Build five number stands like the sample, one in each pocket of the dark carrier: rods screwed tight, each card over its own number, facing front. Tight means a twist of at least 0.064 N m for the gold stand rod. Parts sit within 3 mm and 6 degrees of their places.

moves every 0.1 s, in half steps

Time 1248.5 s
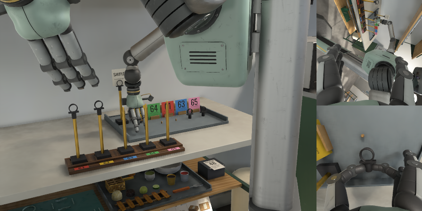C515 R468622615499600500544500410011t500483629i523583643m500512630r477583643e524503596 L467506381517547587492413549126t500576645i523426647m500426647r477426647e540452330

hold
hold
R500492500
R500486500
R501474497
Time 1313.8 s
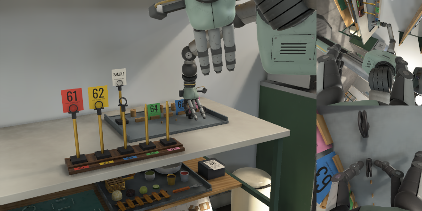C515 R536622650500600500542500409024t500478645i523602630m500520646r477601630e588502624 L525506407517547587492413549126t500576645i523426647m500426647r477426647e598452356

Rt500504500m500495500
Rt500504500m500495500
Rt500504500m500495500
Rt500504500m500495500
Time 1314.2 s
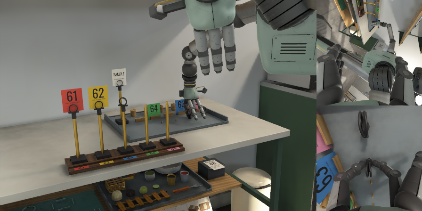C515 R536622650500600500542500409015t500482645i523603629m500514647r477602630e588502624 L525506407517547587492413549126t500576645i523426647m500426647r477426647e598452356

Rt500504500m500495500
Rt500500501m500499500
Rt500503499i500498502m500494498r500499500
Rt500505498i500494505m500492496r500496504
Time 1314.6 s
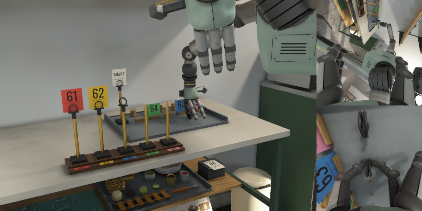C515 R536622650500600500542500409012t500483645i523602630m500513647r477600631e588502624 L525506407517547587492413549126t500576645i523426647m500426647r477426647e598452356

Rr500494505
Rt500506498i500494505m500491497r500494505
Ri500494505r500495504
Ri500494505r500496503
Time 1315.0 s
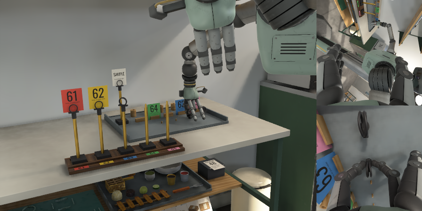C515 R536622650500600500542500409011t500484645i523595636m500512647r477594637e588502624 L525506407517547587492413549126t500576645i523426647m500426647r477426647e598452356

Rr500497502
hold
Rr500498501
Rr500497502
R502492499
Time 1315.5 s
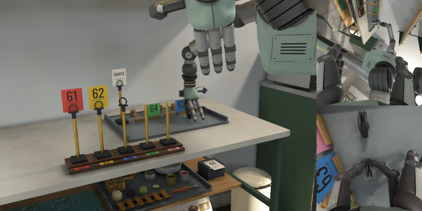C515 R536622650500600500542500409011t500484645i523591639m500512647r477590639e588502624 L525506407517547587492413549126t500576645i523426647m500426647r477426647e598452356

R502486499r500496502
R502476499
R502468499498500501500
R501456497r500497502
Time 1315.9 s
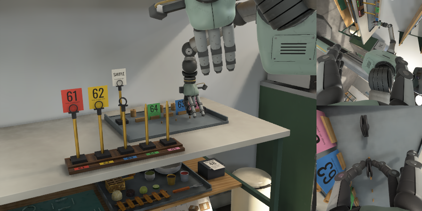C515 R536617650499600499542500409011t500484645i523591639m500512647r477586641e590500625 L525506407517547587492413549126t500576645i523426647m500426647r477426647e598452356

R496450491497502499500r500496502
R482450479
R470456467
R456464449499500498500
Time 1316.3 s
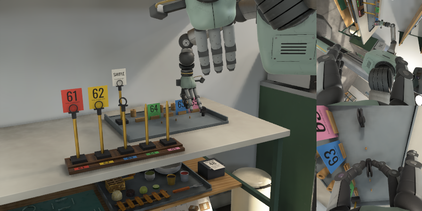C515 R531607645500600498541498409011t500484645i523591639m500512647r477582643e591497626 L525506407517547587492413549126t500576645i523426647m500426647r477426647e598452356

R448468437e464482494
R446470436
R445468439497502499500
R446470441
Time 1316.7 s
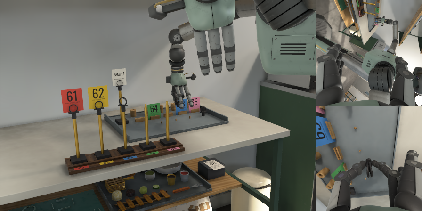C515 R519601632501600497541497409011t500484645i523591639m500512647r477582643e583494624 L525506407517547587492413549126t500576645i523426647m500426647r477426647e598452356

R442472443
R443474440
R445474439
R444474442
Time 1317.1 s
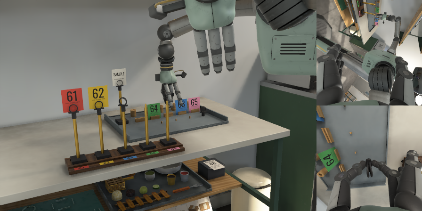C515 R506595619501600497541497409011t500484645i523591639m500512647r477582643e573492621 L525506407517547587492413549126t500576645i523426647m500426647r477426647e598452356

R439472442498500501500
R442472443
R442470443e443484470
R445470445
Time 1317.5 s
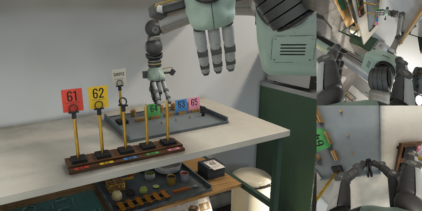C515 R493589607501600496541496409011t500484645i523591639m500512647r477582643e561490615 L525506407517547587492413549126t500576645i523426647m500426647r477426647e598452356

R446470443
R451466439498502501500e446476461
R457464438 Le497498497
R467458440e461472465
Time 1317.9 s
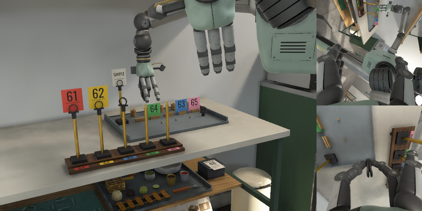C515 R482583593501600495540495408011t500484645i523591639m500512647r477582643e551486608 L525506407517547587492413549126t500576645i523426647m500426647r477426647e598451356

R476454441499500498500e465462465
R476444436
R483456436497500499500e472468466
R488462433e477462467
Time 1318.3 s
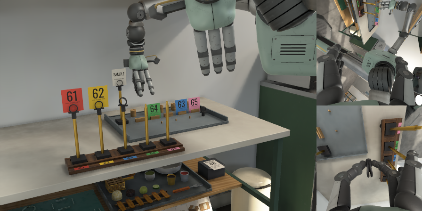C515 R477572580501600495540495408011t500484645i523591639m500512647r477582643e544478601 L525506407517547587492413549126t500576645i523426647m500426647r477426647e598452356

R499468433
R512478427
R523488424
R531494425e491492489
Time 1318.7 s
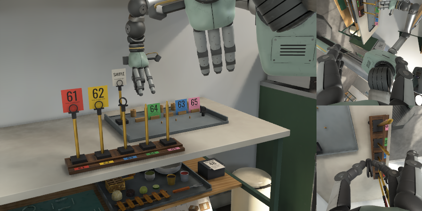C515 R480568563501600495540494408011t500484645i523591639m500512647r477582643e542474598 L525506407517547587492413549126t500576645i523426647m500426647r477426647e598453356

R532498429
R527502438
R523506448e489496485
R515512469
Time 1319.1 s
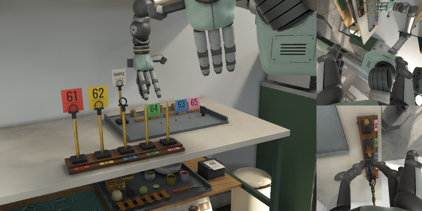C515 R484569550501600495540495408011t500484645i523591639m500512647r477582643e540473595 L525506407517547587492413549126t500576645i523426647m500426647r477426647e598452356

R510518487e493496490
R505516498
R503508503
R503506503
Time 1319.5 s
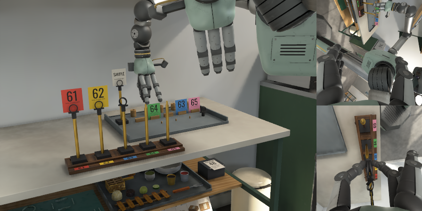C515 R485573550502600494540494408011t500484645i523591639m500512647r477582643e539473594 L525506407517547587492413549126t500576645i523426647m500426647r477426647e598453356

hold
R503500501
R503500501
hold
R501498502500502500500
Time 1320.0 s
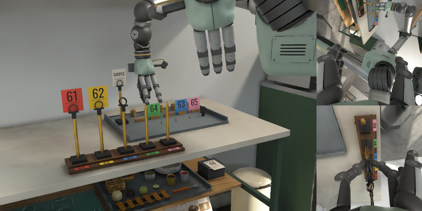C515 R485573549502600494540494408011t500484645i523591639m500512647r477582643e539473594 L525506407517547587492413549126t500576645i523426647m500426647r477426647e598453356

hold
hold
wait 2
R506500504
hold
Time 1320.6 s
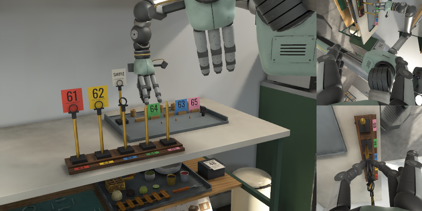C515 R485573550502600494539494408011t500484645i523591639m500512647r477582643e539473594 L525506407517547587492413549126t500576645i523426647m500426647r477426647e598453356

hold
R503498503
hold
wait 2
R503500503500498500500
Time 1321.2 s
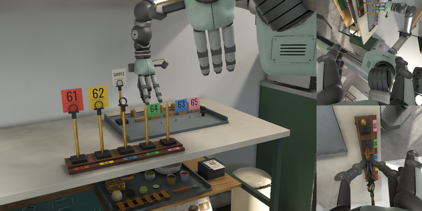C515 R485573550502600494539494408011t500484645i523591639m500512647r477582643e539473594 L525506407517547587492413549126t500576645i523426647m500426647r477426647e598453356

hold
R504502505
hold
hold
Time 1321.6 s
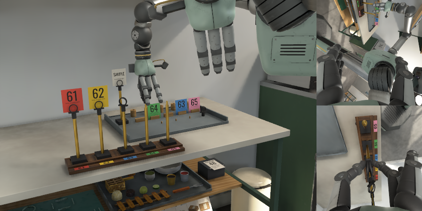C515 R485574551502600494540494408011t500484645i523591639m500512647r477582643e539474595 L525506407517547587492413549126t500576645i523426647m500426647r477426647e598453356

R503498503
R503498503500498500500
hold
hold
R503500501
